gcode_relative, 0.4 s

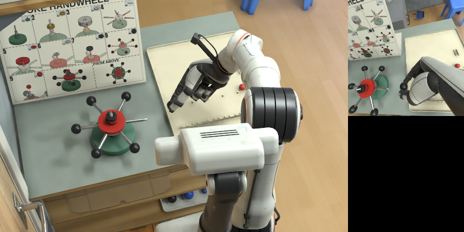R 495 35 1014, -28 71 -65, 77 -24 -59, 11, tips 22 45 177, 22 90 178, 10 63 89, -14 60 80, -31 59 73. Base. Camera -352 344 2333, 51 -19 -84, -30 -95 3

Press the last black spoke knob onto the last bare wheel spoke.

G91 G1 X-3.2 Y47.8 Z-14.1 A-4.6 B-9.8 C10.7 S0.0
M100 (thumb) -1.2 -0.5 -0.6
M100 (middle) -0.4 1.0 -0.8
M100 (ring) 0.3 1.0 -0.6
